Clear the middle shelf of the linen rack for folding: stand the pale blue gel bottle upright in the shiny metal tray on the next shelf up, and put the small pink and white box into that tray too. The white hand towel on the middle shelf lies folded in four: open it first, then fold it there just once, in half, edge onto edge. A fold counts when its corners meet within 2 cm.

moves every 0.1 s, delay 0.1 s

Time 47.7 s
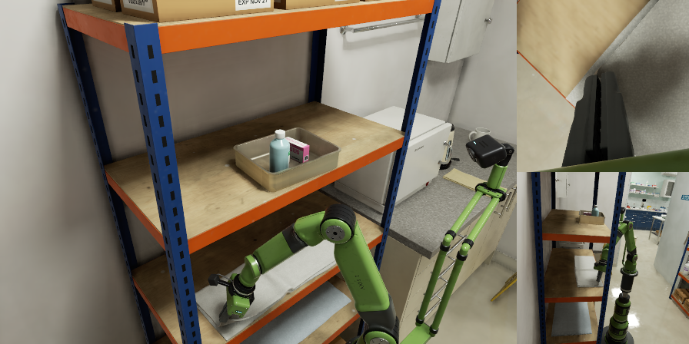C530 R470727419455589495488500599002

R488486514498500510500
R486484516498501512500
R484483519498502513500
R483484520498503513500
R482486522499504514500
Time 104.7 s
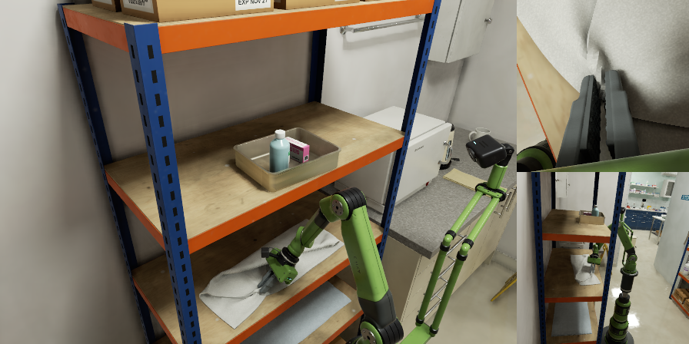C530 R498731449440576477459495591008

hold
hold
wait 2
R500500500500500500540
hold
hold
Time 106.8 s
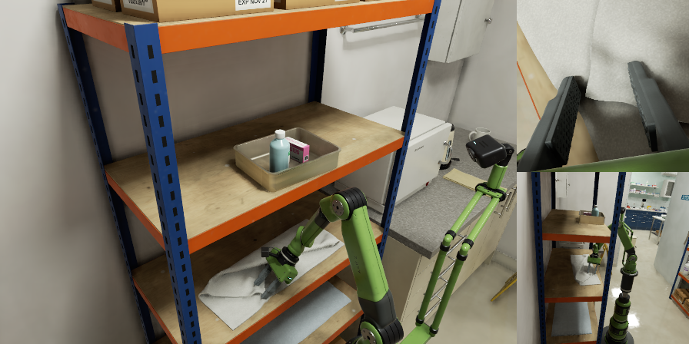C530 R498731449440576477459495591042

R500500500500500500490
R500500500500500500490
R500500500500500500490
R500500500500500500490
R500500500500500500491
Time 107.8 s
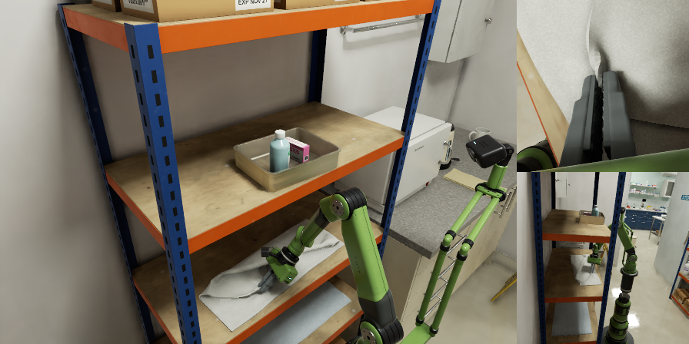C530 R498731450440576477459495591005

hold
R500500500500500500490
hold
hold
hold
R494487502498507502500
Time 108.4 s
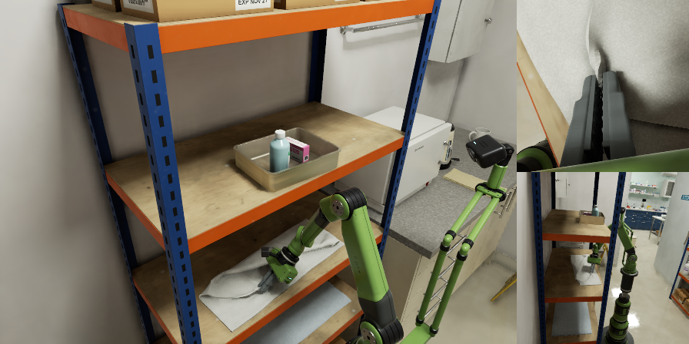C530 R498731450440576477459495591004

R488474505495514505500
R482465507495517507500
R478462507495517509500
R474460506496515511500
R471461504497513512500
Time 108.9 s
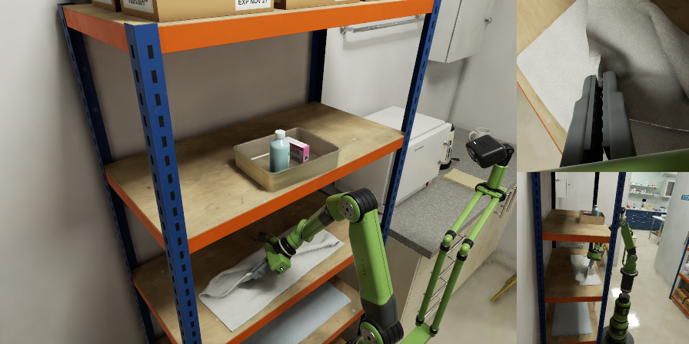C530 R488713453425566490486500599004

R468463502499511512500
R467466499500509512500
R465470496500508511500
R466475495500506510500
R471481494500504508500
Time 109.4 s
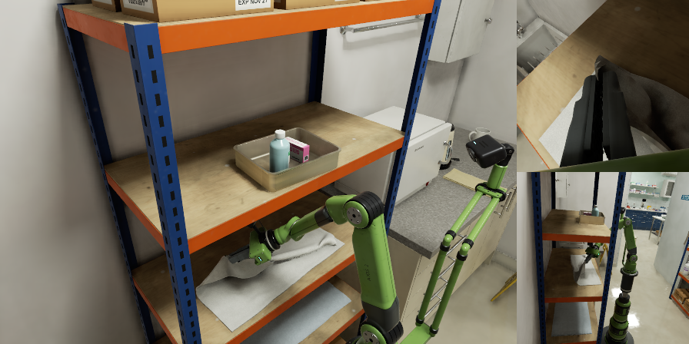C530 R471697452414551501501500600004

R477487493499503506500
R487493496
R496498499500501501500
R500500500
hold
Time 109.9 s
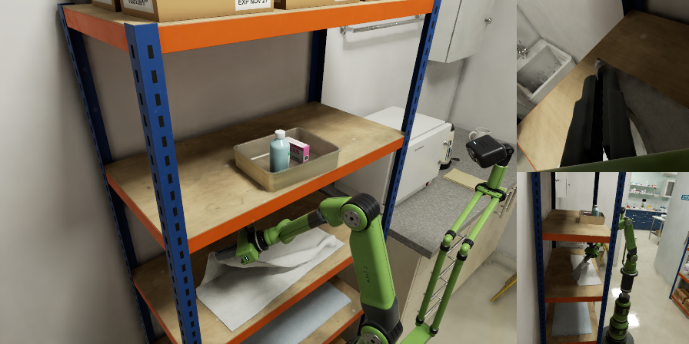C530 R463692450410544504505500600004

hold
hold
hold
hold
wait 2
R501506492500500498500
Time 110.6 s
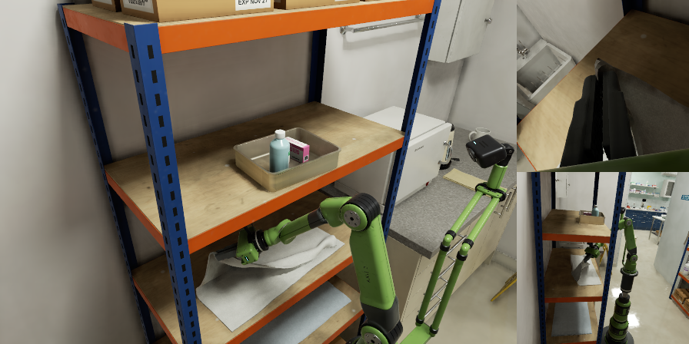C530 R463692450410544504505500600004

R502512483500499496500
R503517477500499495500
R504521475500499493500
R506525475500499492500
R509528476500499491500
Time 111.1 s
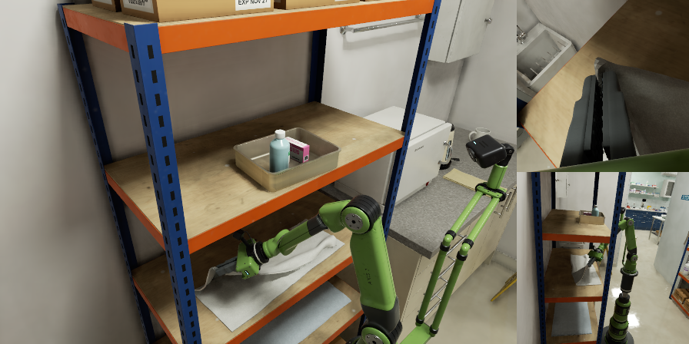C530 R465700440415552503503500600004

R511529478500499491500
R512530480500499490500
R512530483499500490500
R512529485499500491500
R511524488500500492500
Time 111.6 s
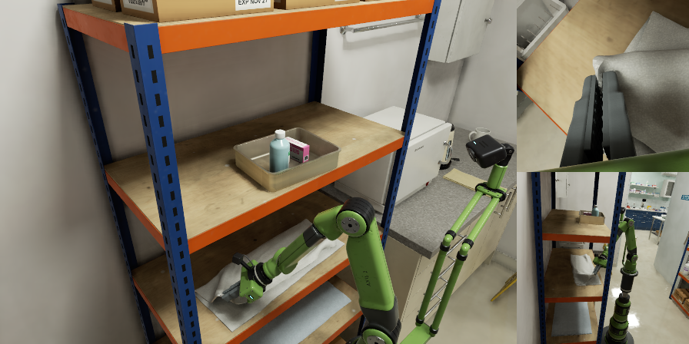C530 R471718428426567501502500600004

R509518492500500493500
R505510496
hold
R500500500
R500500500
hold
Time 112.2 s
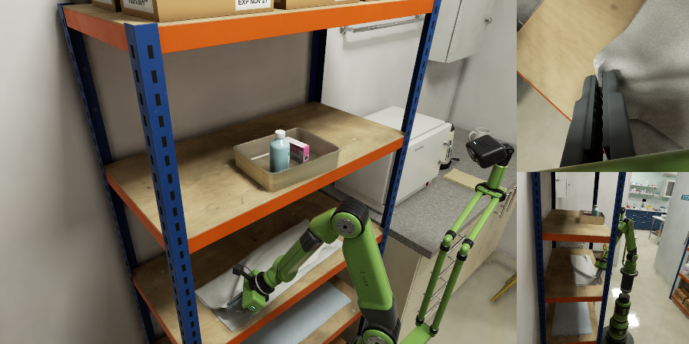C530 R474723426430572501501500600004

hold
R501503499500501498500
R502506498500501497500
R502507497500500498500
R502506497500500498500
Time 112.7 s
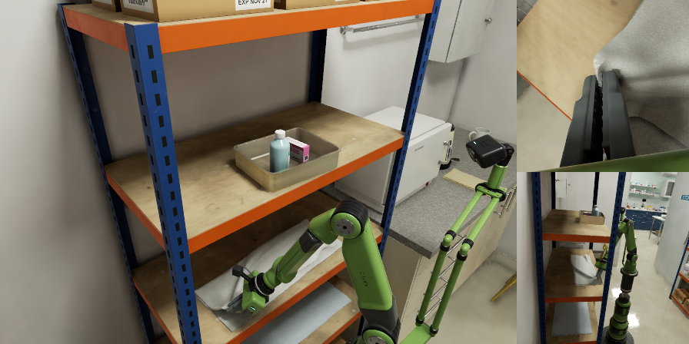C530 R474724425432573502502500600004

R502504498
hold
R500500500
hold
hold
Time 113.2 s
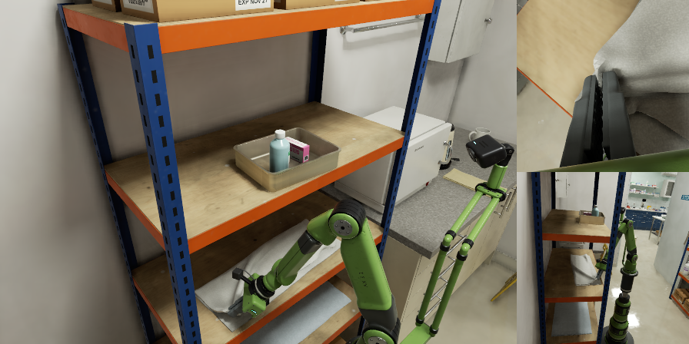C530 R475726424433574501502500600004

R500500500500500500540
R500500500500500500540
R500500500500500500540
R500500500500500500540
R500500500500500500530
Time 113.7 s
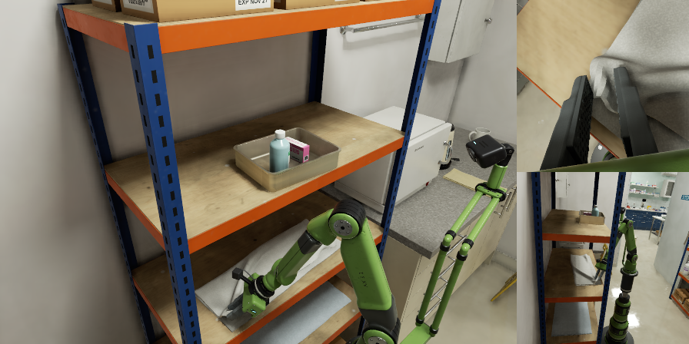C530 R475726424433574501502500600029

hold
hold
hold
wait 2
R501492502
R501485504
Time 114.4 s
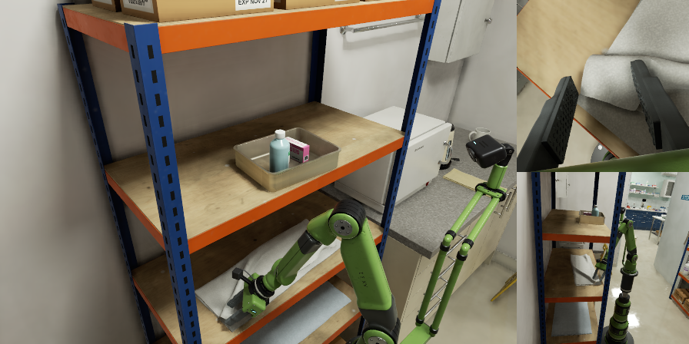C530 R475725424433574501502500600052

R502481507499501500500
R503481510499502500500
R504483512500502500500
R504486511501502500500
R503493506
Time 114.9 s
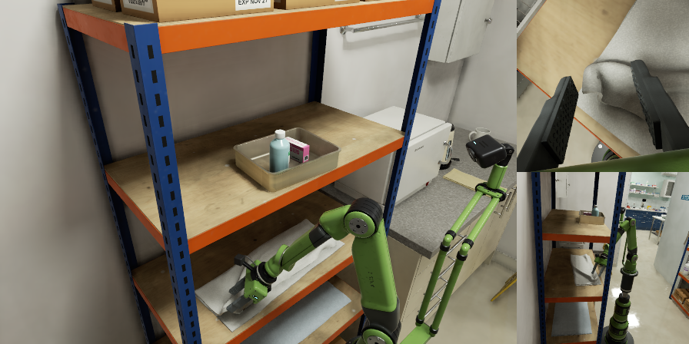C530 R476716429433574502504500600052

R501497502500501500500
hold
R499500500
hold
R505501507500502499500
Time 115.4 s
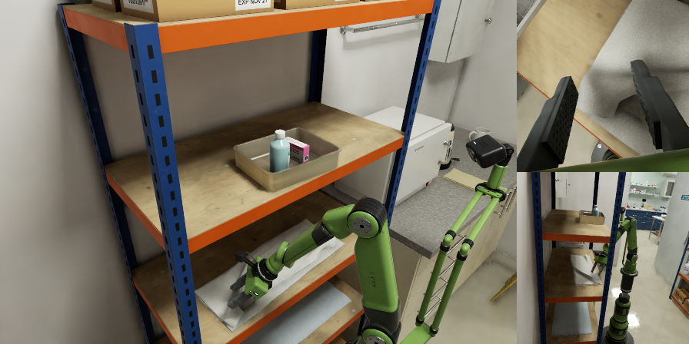C530 R477714430433574504505500600052

R517502522499507498500
R529502537499513497500
R538503546499517496500
R544503550499518496500
R546503551499519496500
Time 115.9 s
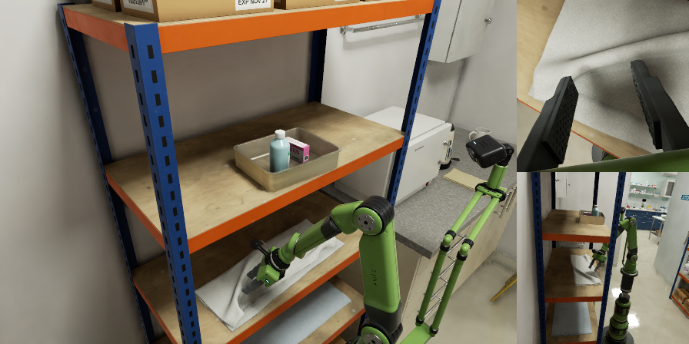C530 R493716450440578517528501596052

R548502551499520496500
R549501549500520497500
R551501549500520497500
R551501547499521497500
R553501547499521497500
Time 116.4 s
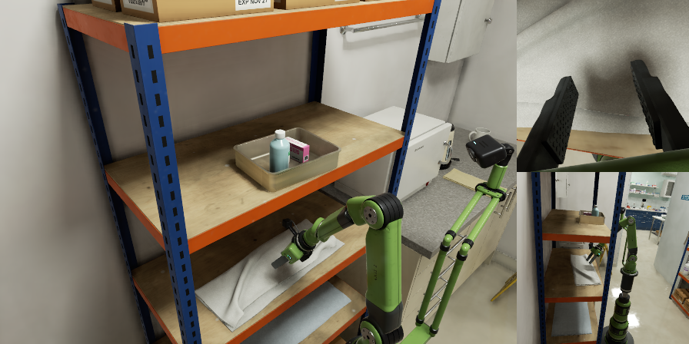C530 R520716476454581535561501579052

R554501545499520498500
R555500544500521498500
R555499542500521498500
R556499542500520499500
R556501539500519499500
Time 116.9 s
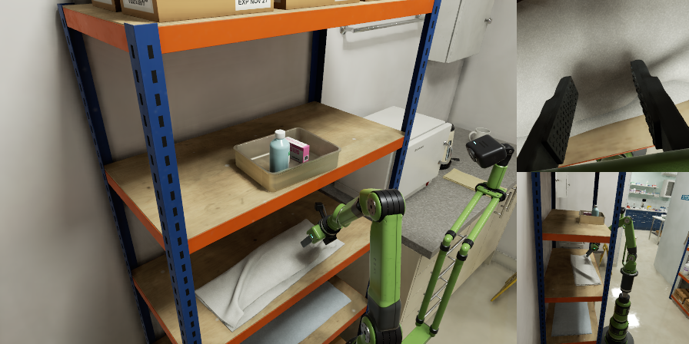C530 R549716499471583548586501552052

R551504534500517499500
R541507525499513499500
R530507517499509499500
R514504508500505499500
hold
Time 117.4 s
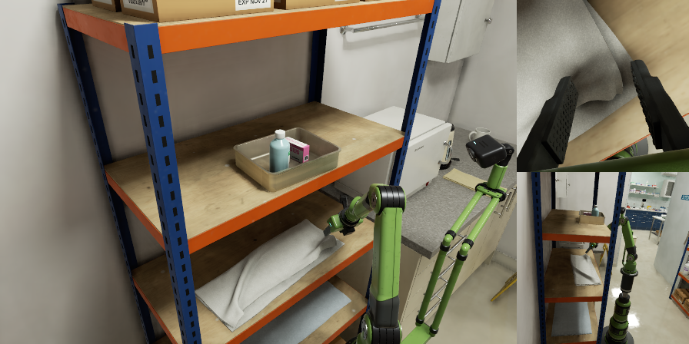C530 R568718510481584551594500533052

R500500500
hold
R493500496499495500491
R478499487498486500500
R464498478498476500500
R455499470497470501500
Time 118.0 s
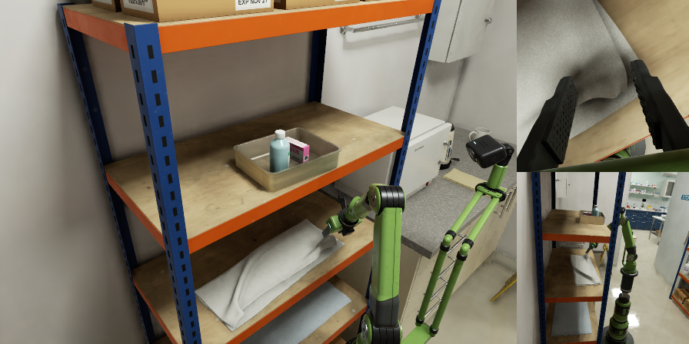C530 R564718508478585549591500541052

R449499465497466502500
R447497463499463503500
R448496461500463505500
R449495459501462507500
R450496457502461508500
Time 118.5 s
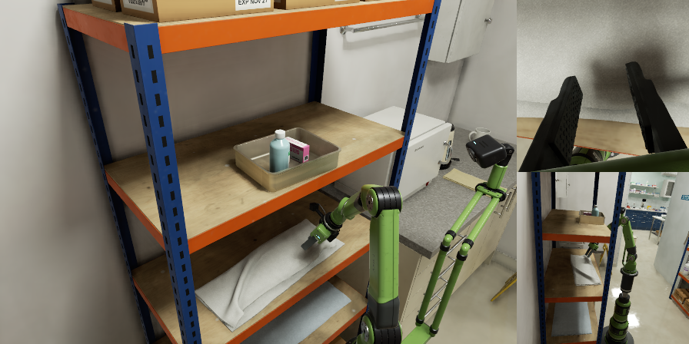C530 R535717487449584520543504590043

R452498457502462509500
R455502456502463509500
R460507457502465509500
R467511461501469509500
R476513468500475507500
